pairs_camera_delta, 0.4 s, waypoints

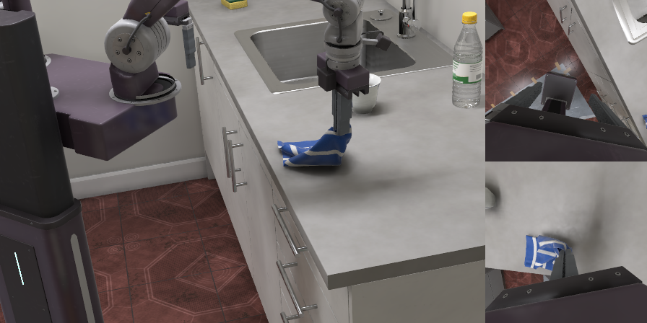R 195 -68 1593, 5 82 57, 45 49 -74, 2. L -173 -247 1951, 8 89 46, 83 19 -52, 110. Camera 787, -9 -89 -46

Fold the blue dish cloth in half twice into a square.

R: position x=+25 y=+39 z=-21 rotation rx=+0.0 ry=+0.5 rz=+0.1 grip=-2 | L: position x=+0 y=+0 z=+0
